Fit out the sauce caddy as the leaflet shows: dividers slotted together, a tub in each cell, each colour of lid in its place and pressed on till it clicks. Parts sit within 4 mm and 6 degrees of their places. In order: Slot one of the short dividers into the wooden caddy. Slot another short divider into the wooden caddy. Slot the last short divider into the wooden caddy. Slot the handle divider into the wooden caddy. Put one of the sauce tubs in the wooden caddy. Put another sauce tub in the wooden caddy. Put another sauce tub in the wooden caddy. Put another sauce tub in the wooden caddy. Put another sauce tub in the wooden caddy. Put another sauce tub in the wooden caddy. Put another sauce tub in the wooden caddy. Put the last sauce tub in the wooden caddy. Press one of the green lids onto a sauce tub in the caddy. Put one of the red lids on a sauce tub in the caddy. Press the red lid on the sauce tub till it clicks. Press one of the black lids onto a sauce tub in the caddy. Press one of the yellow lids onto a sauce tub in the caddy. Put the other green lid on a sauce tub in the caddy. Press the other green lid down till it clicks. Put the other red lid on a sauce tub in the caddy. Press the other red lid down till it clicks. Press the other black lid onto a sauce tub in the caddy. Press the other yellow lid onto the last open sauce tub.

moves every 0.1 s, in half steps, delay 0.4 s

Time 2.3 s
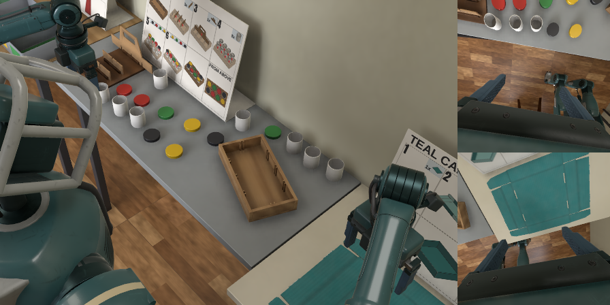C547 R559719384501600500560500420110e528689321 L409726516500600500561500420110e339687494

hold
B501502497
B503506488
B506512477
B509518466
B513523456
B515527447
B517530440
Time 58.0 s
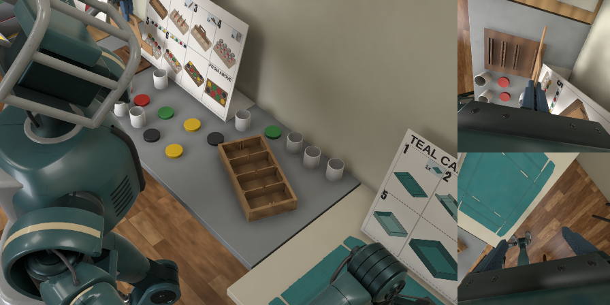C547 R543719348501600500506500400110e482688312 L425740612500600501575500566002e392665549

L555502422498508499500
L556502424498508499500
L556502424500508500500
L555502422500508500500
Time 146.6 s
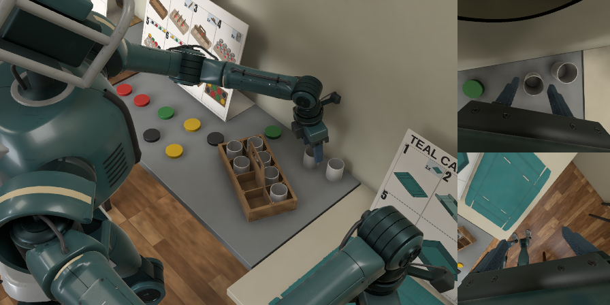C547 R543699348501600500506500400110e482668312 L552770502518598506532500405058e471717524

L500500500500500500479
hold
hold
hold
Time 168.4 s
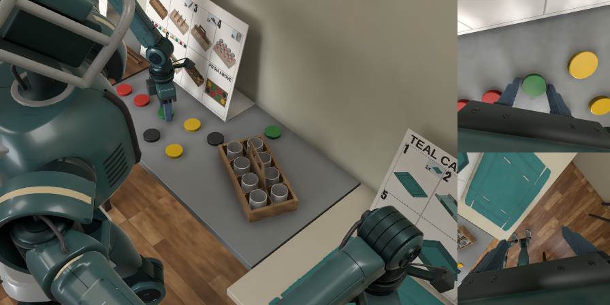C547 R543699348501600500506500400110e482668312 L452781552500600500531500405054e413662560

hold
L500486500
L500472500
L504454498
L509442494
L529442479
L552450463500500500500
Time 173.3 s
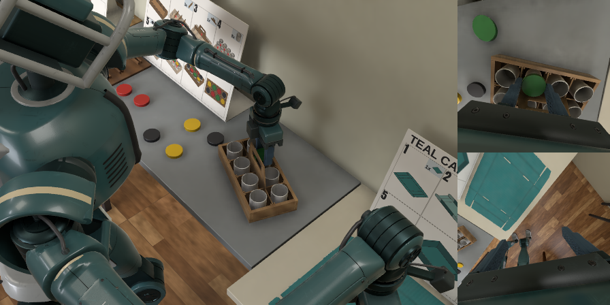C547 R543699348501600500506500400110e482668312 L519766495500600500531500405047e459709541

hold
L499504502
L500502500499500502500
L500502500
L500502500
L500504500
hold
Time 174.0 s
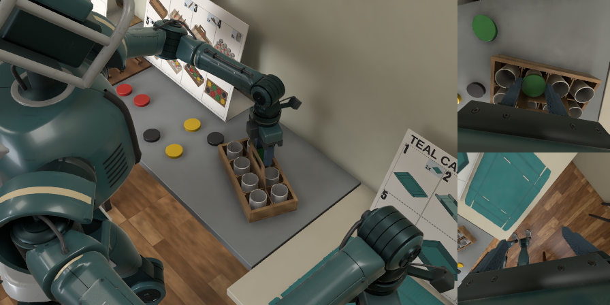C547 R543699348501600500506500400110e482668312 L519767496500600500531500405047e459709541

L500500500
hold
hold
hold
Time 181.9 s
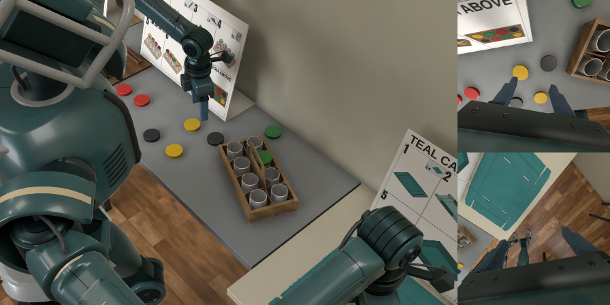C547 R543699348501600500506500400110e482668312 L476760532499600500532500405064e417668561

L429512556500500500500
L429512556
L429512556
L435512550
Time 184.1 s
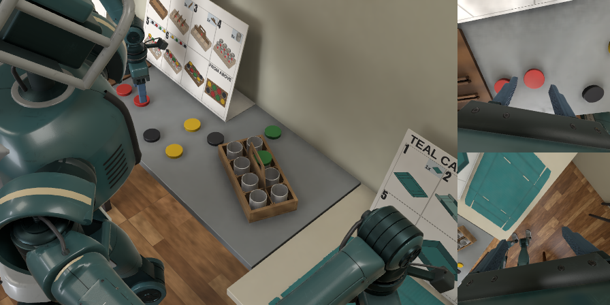C547 R543699348501600500506500400110e482668312 L433774565499600500532500405064e407650556

L500514500
hold
hold
hold
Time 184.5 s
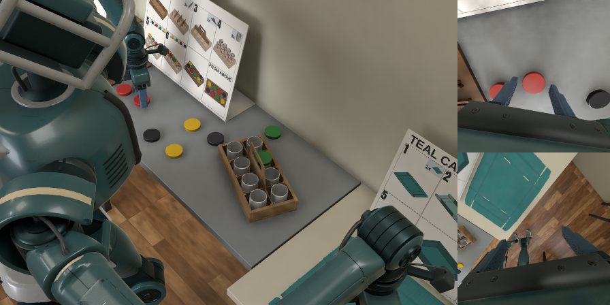C547 R543699348501600500506500400110e482668312 L433779565499600500532500405064e409653557

L500500500501500498479
hold
L500500500
hold
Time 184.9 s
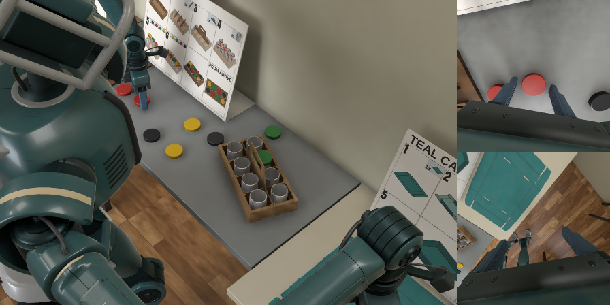C547 R543699348501600500506500400110e482668312 L433780565499600500532500405064e410655558

hold
hold
hold
hold
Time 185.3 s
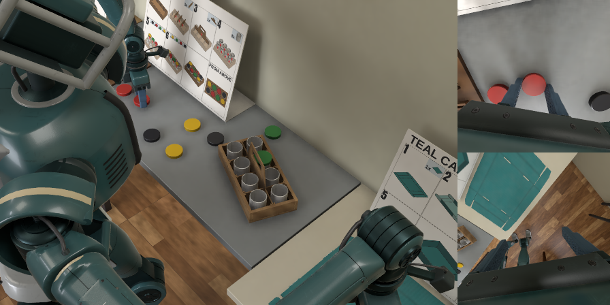C547 R543699348501600500506500400110e482668312 L433780565500600500532500405046e410655558

L500490500
L500476500
L501460498
L506450494
L525450481
L545456465
L560468454e498496499
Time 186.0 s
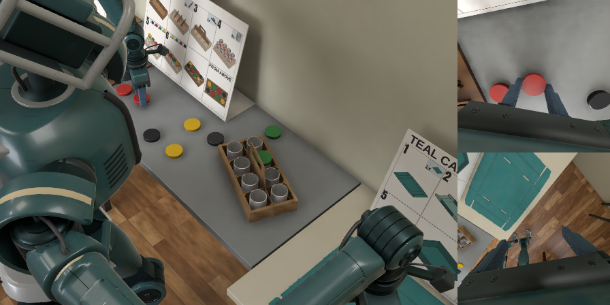C547 R543699348501600500506500400110e482668312 L433778565500600501532500405046e409653557

L569478448
L573482445
L573482445
L577480443
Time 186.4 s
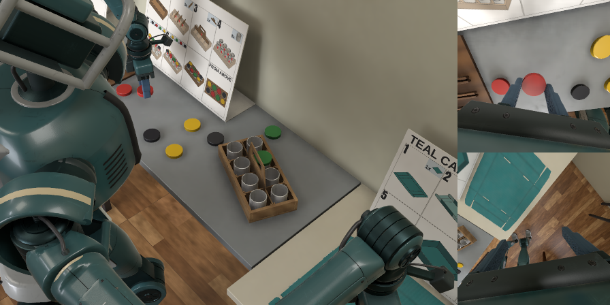C547 R543699348501600500506500400110e482668312 L439767561500600500532500405046e406645554

L577480443
L573482445
L576482445
L576484445
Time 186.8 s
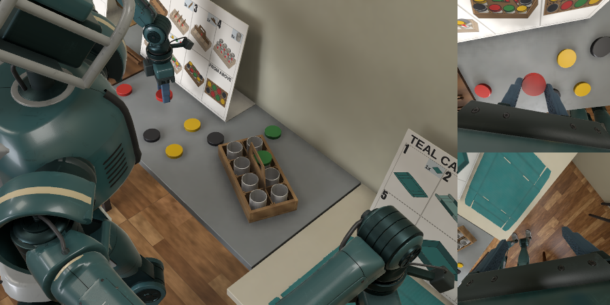C547 R543699348501600500506500400110e482668312 L452763551500600501532501405046e408649556

L576484445
L575484447
L577484446
L577486446
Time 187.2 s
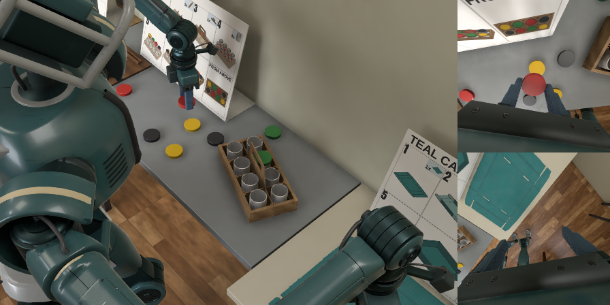C547 R543699348501600500506500400110e482668312 L471758538500600501532501405046e413660559

L575486447
L573486445e578570473
L573488445
L576488445
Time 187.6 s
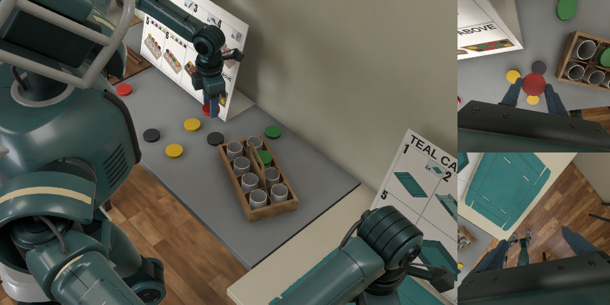C547 R543699348501600500506500400110e482668312 L487755526500600500532500405046e424679561

L574490444
L567490437
L554492428
L539496420
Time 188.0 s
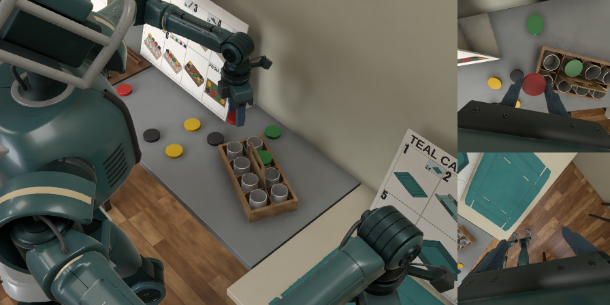C547 R543699348501600500506500400110e482668312 L504752514500600500532500405046e441695555

L527500421
L518500430
L511500445
L507504461
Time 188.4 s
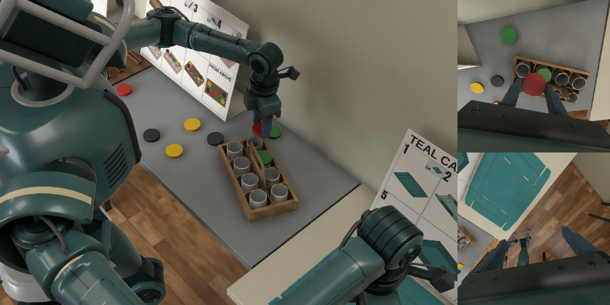C547 R543699348501600500506500400110e482668312 L517750503500600500532500405046e458704545

L504510476
L501508488
L498504496497500501500
hold
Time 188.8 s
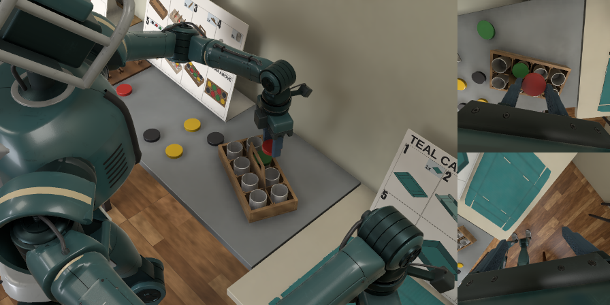C547 R543699348501600500506500400110e482668312 L523749485500600501532501405046e468708535

L500500500500500500500
hold
hold
hold
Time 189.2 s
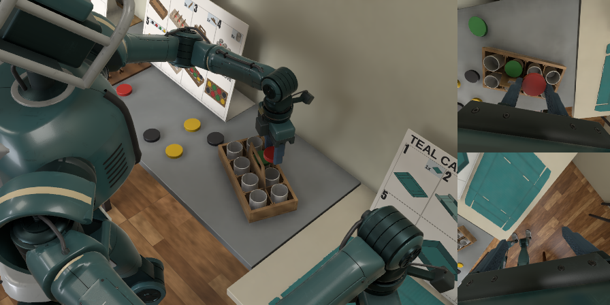C547 R543699348501600500506500400110e482668312 L523751482500600500532500405046e469709533

L500508500
L500516500
L498524499
L499530497
L501536498e496506499
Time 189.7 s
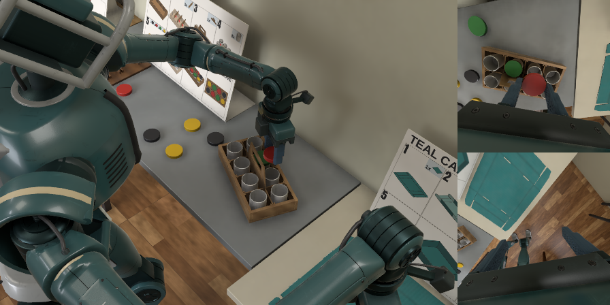C547 R543699348501600500506500400110e482668312 L523751482500600500532500405046e469709533

L500534500
L499534502
L500532500
L500528500
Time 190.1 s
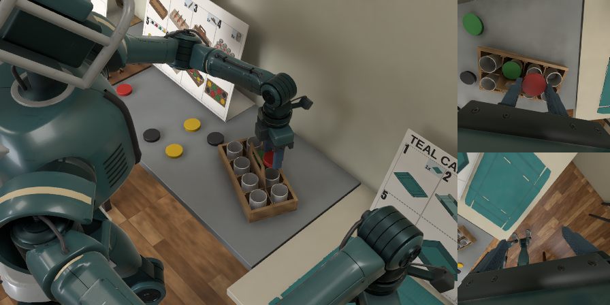C547 R543699348501600500506500400110e482668312 L523756482500600500532500405046e468711533

L500520500
hold
L500502500
hold
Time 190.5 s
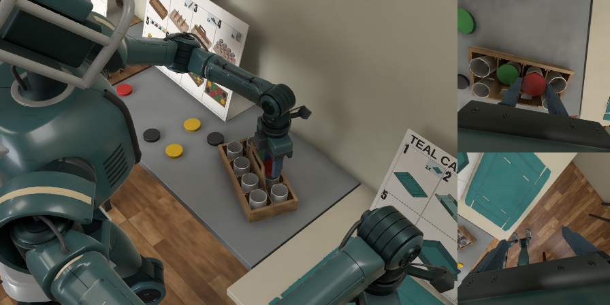C547 R543699348501600500506500400110e482668312 L523763482500600500532500405046e467713532

hold
hold
hold
hold
L501502498
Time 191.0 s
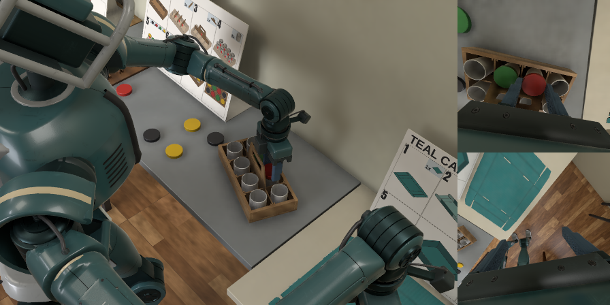C547 R543699348501600500506500400110e482668312 L523766482500600500532500405046e467714532

hold
L500504500
hold
L500504500
hold
L500502500
L500502500
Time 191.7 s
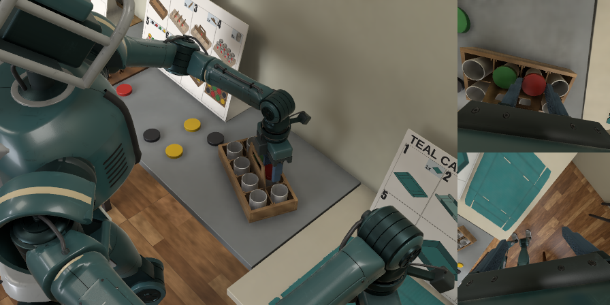C547 R543699348501600500506500400110e482668312 L523766482500600500532500405046e467714532

hold
L500502500
L500502500
L500502500
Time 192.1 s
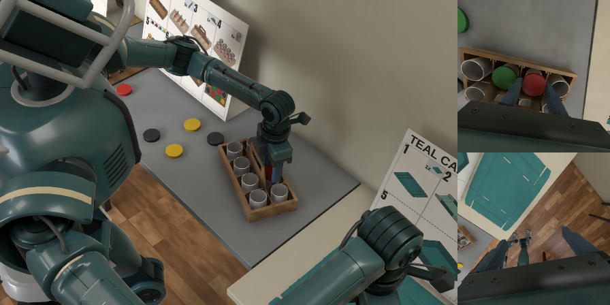C547 R543699348501600500506500400110e482668312 L523767482500600500532500405046e467714532

hold
hold
hold
hold
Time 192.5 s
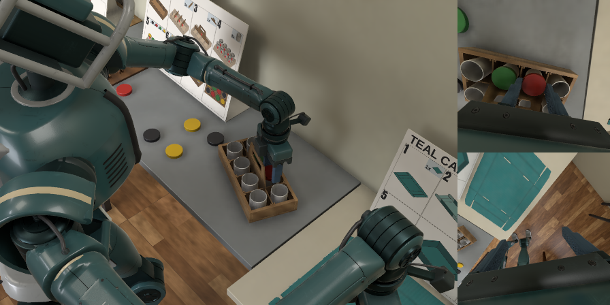C547 R543699348501600500506500400110e482668312 L523767482500600500532500405046e467714532

hold
L500500500501500498506
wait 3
L500498500
L500496500
L500492500
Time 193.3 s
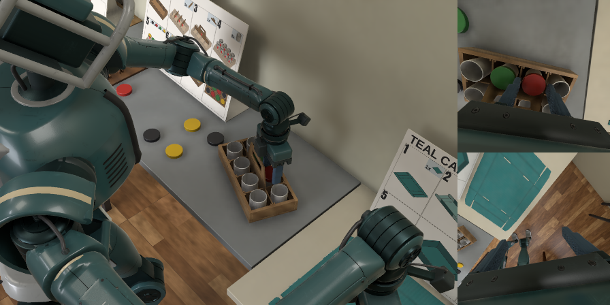C547 R543699348501600500506500400110e482668312 L523767482501600500532500405052e467714532

L500490500
L500490500
L500494500
hold
hold
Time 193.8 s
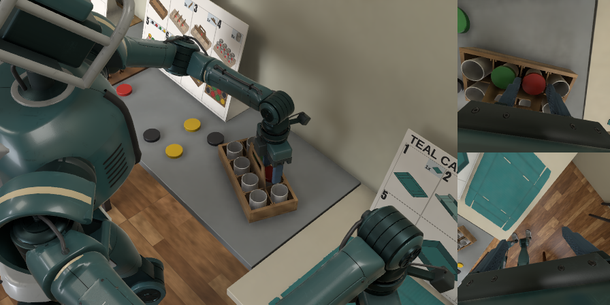C547 R543699348501600500506500400110e482668312 L523767482501600500532500405052e467714532

L500500500500500500462
hold
hold
hold
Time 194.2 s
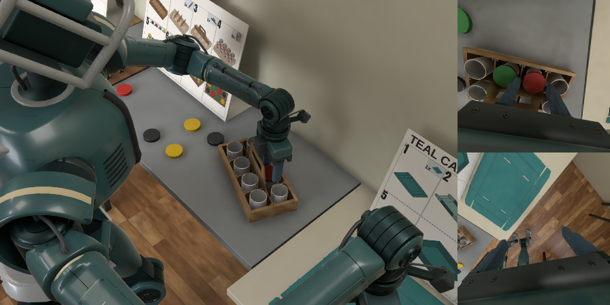C547 R543699348501600500506500400110e482668312 L523765482501600500532500405052e467714532

hold
hold
hold
hold
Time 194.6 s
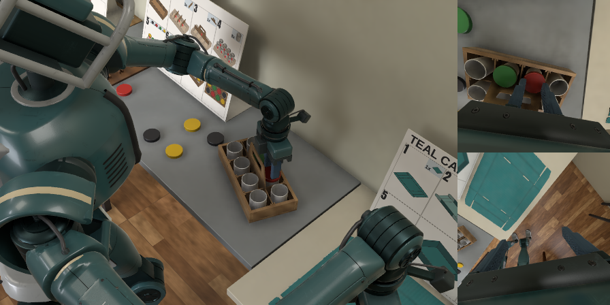C547 R543699348501600500506500400110e482668312 L523765482501600500532500405027e467714532

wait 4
L500502500
L502504501
L500506500
L500508500
L500506500
L500506500
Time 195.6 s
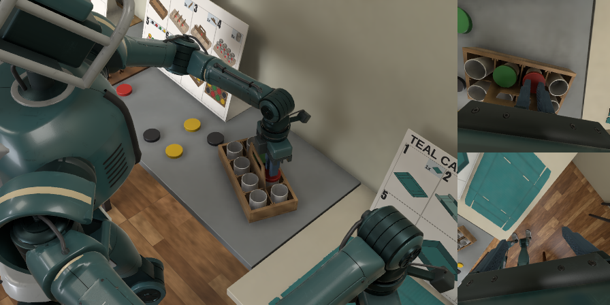C547 R543699348501600500506500400110e482668312 L523765482501600500532500405014e467714532

hold
L500506500
L500506500
L500508500
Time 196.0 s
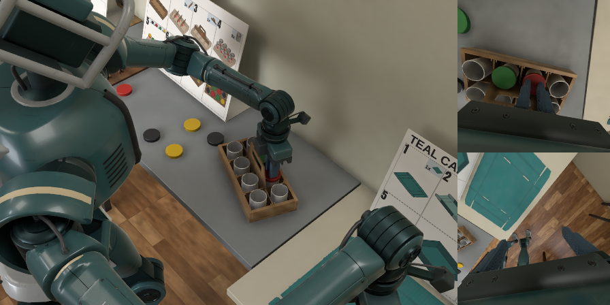C547 R543699348501600500506500400110e482668312 L523767482501600500532500405014e467714532

hold
L497510501
L497512501
hold
hold
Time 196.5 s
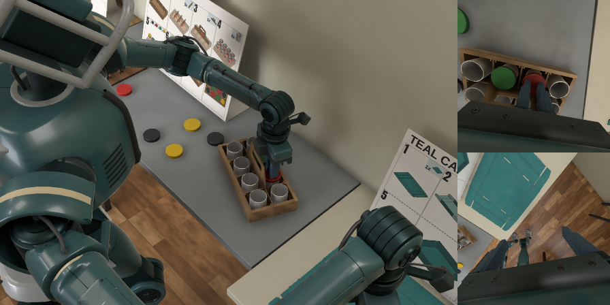C547 R543699348501600500506500400110e482668312 L523767482501600500532500405014e467714532

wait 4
L499510502
L499506502
hold
hold
L498506503
hold
L497506505
hold
hold
hold
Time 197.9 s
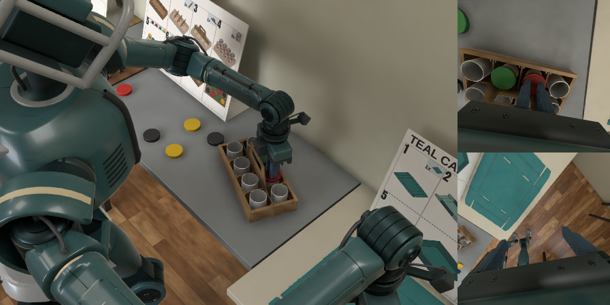C547 R543699347501600500506500400110e482668312 L523767482501600500532500405014e467714532

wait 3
L498504503
L498500503
L499492502
L500478500
L501462498
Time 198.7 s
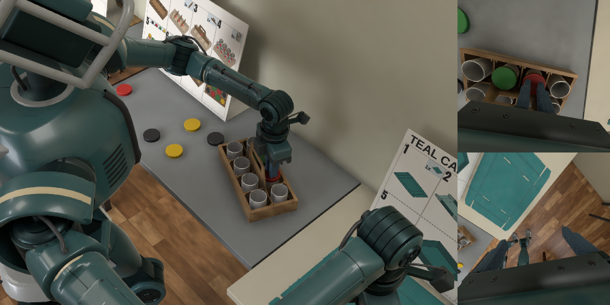C547 R543699348501600500506500400110e482668312 L523767482501600500532500405014e466714532

L500450500500500500540
L497440508500500500540
L490440515500502500540
L475458534501508503535
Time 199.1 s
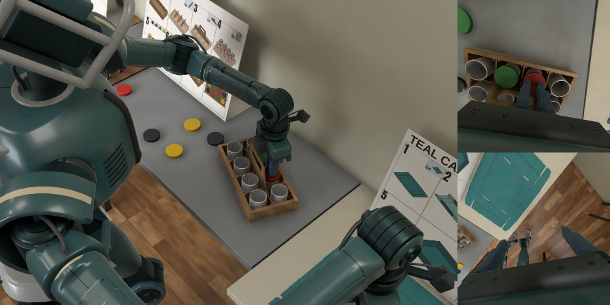C547 R543699348501600500506500400110e482668312 L523765482501600500532500405014e467714533

L461482551501514503500
L453498560500524500500
L451502561500532500500
L454504561499534502500
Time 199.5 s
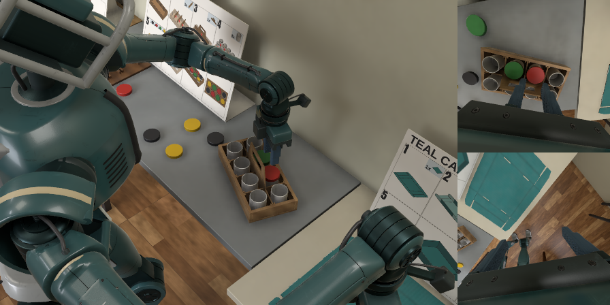C547 R543699348501600500506500400110e482668312 L522753484501600500532500405036e467710535

L455504559499534502500
L454502561502534501500
L453504562502534501500
L454506561499534502500
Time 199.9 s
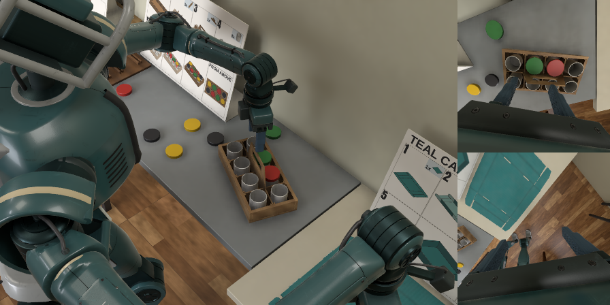C547 R543699348501600500506500400110e482668312 L512751496501600500515500401062e456705546

L454508561499536502500
L456520555500536500500
L459536550502532501500
L467552535502526501500
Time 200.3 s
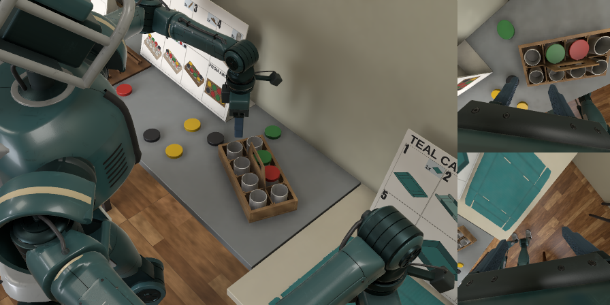C547 R543699348501600500506500400110e482668312 L502751509500600501489501401062e443697554

L475562526500518500500
L482560517500510500500
L488550511
L492538504
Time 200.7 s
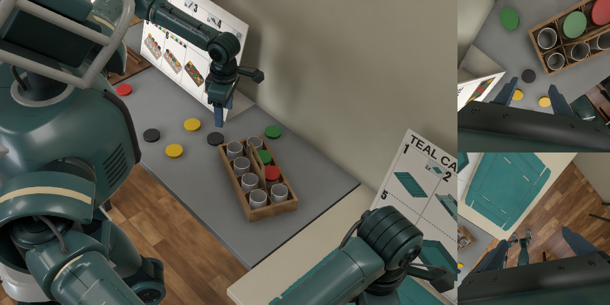C547 R543699348501600500506500400110e482668312 L493755520500600500466500406062e430687559

L495526504
L499512502
L500504500
hold
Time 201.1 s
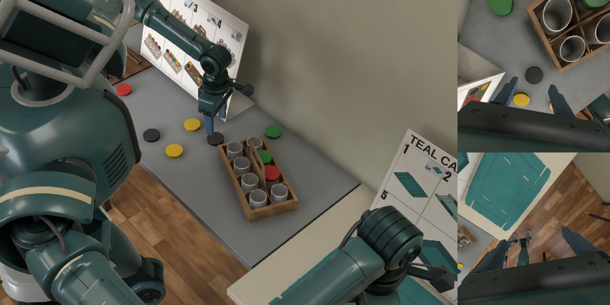C547 R543699348501600500506500400110e482668312 L488768525499600501455500410062e428687560

hold
hold
L501506498
L502512497
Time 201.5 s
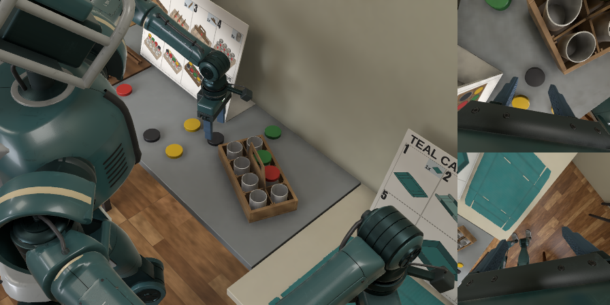C547 R543699348501600500506500400110e482668312 L487772526499600501456500410062e428688559

L501518496498500499500
L501522496
L501526498
L501524498
L501520498
L500514500
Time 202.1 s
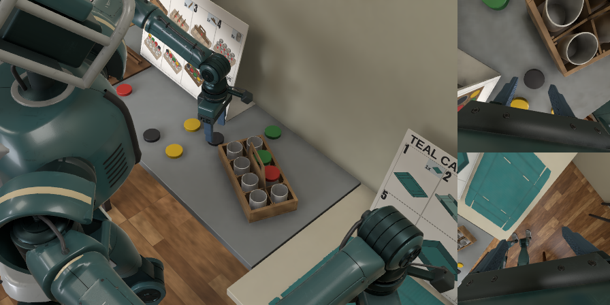C547 R543699348501600500506500400110e482668312 L488774525500600500456500410062e428690559

L500508500
hold
hold
L500500500500500500476
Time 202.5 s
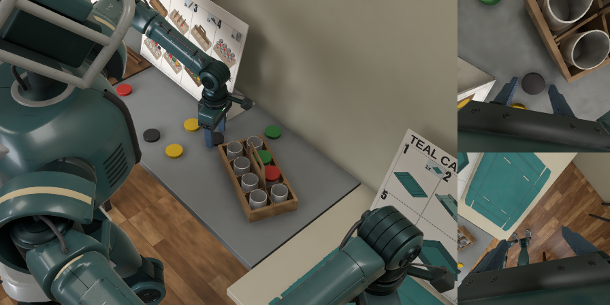C547 R543699348501600500506500400110e482668312 L488779525500600500456500410062e429693558

hold
hold
hold
hold
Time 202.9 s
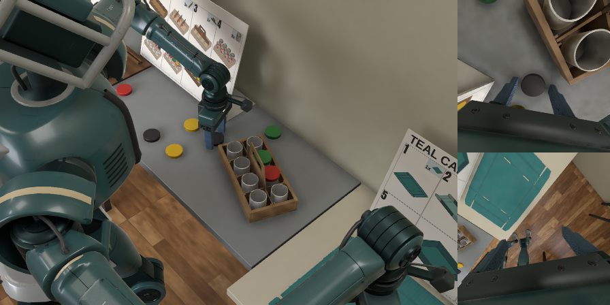C547 R543699348501600500506500400110e482668312 L488780525500600500456500410062e429693558

hold
L500488500500500500492
L500472500
L500454500
L500438500
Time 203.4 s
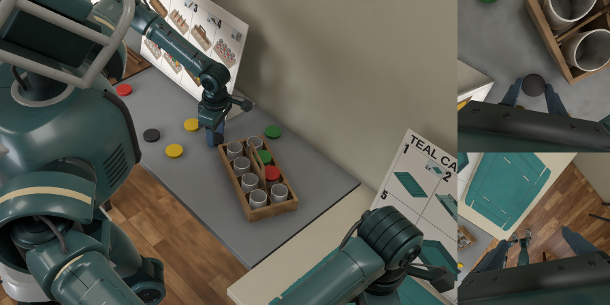C547 R543699348501600500506500400110e482668312 L488780525500600500456500410046e429693558

L500426500
L501416498
L509420487
L521428473
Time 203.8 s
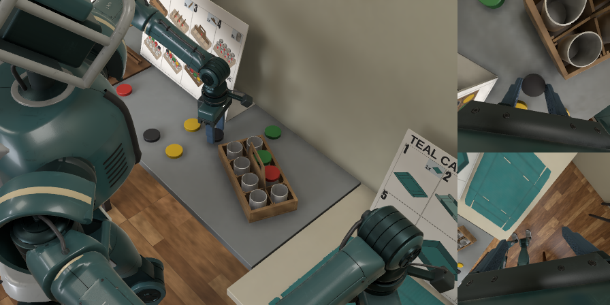C547 R543699348501600500506500400110e482668312 L488775525500600500456500410046e428690559

L535450451e542528492
L545474436
L551490428
L552498427
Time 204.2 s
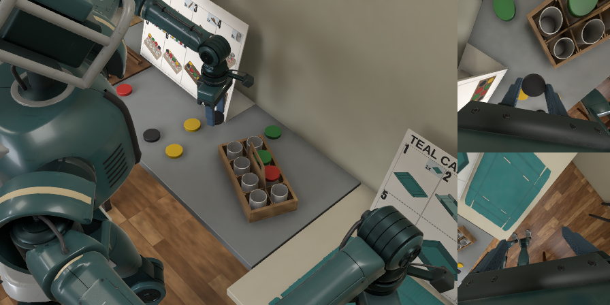C547 R543699348501600500506500400110e482668312 L488758524500600500456500410046e426683560

L554500428
L554500428
L554500428
L552500427499500497500
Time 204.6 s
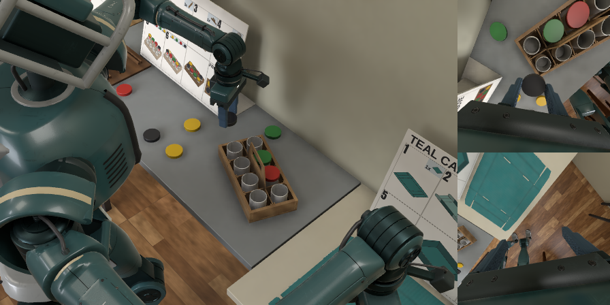C547 R543699348501600500506500400110e482668312 L496750513500600500456500410046e438692557

L551500428
L551500428
L551500428
L550502430
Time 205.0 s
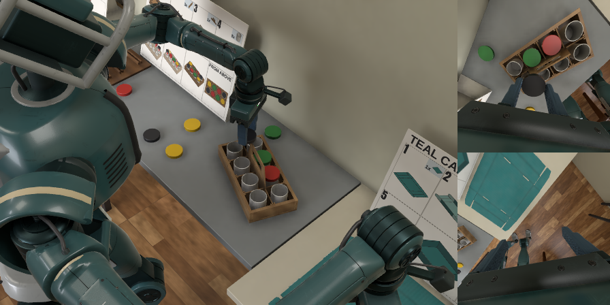C547 R543699348501600500506500400110e482668312 L509750496499600500456500410046e455703547

L539518442
L527534456
L515534474
L505528486
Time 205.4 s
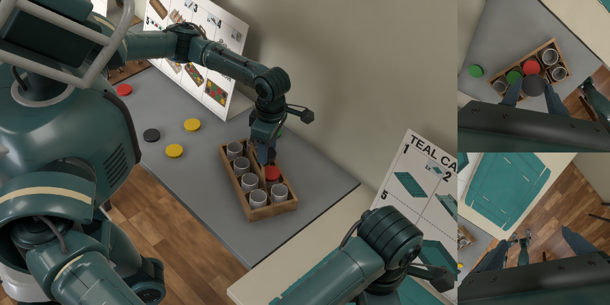C547 R543699348501600500506500400110e482668312 L519750482500600500456500410046e470708534

L500516493
hold
hold
hold
